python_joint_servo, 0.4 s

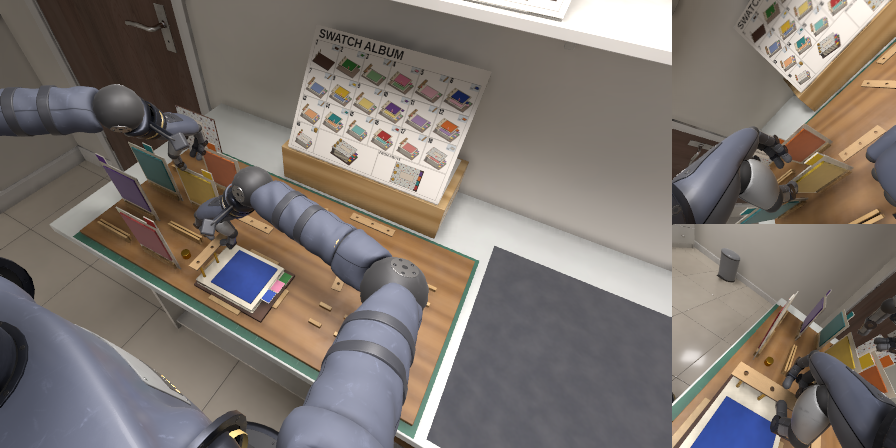R joints 69 -2 -86 78 80 -54 -13, 425 212 86, -7 0 -100, 0 100 0, 9, tips 17 30 107, 19 62 109, 7 45 63, -10 43 56, -22 42 51. L joints 95 74 -97 123 52 -69 54, 511 337 203, 3 17 -98, -100 0 -3, 26, tips 15 -27 124, 23 -68 125, 6 -67 126, -10 -41 66, -21 -39 59. Torso joints 706. Base. Camera 92 -241 748, 58 29 -76, 48 -87 3
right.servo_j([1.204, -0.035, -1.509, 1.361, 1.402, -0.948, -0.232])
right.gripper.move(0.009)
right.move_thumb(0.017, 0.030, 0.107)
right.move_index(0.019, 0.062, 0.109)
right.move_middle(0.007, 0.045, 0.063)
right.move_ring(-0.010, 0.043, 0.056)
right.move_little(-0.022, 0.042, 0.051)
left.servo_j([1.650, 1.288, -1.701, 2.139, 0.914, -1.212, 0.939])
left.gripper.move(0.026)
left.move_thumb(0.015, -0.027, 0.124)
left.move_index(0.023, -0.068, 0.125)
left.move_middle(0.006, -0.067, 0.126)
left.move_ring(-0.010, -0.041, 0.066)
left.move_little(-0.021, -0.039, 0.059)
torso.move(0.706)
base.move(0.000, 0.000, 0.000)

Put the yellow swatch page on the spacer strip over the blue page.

right.servo_j([1.193, -0.051, -1.503, 1.312, 1.440, -0.967, -0.268])
right.gripper.move(0.000)
right.move_thumb(0.018, 0.035, 0.104)
right.move_index(0.020, 0.052, 0.104)
left.servo_j([1.599, 1.277, -1.720, 2.139, 0.844, -1.176, 0.978])
left.move_thumb(0.015, -0.026, 0.124)
base.move(0.000, 0.000, 0.001)
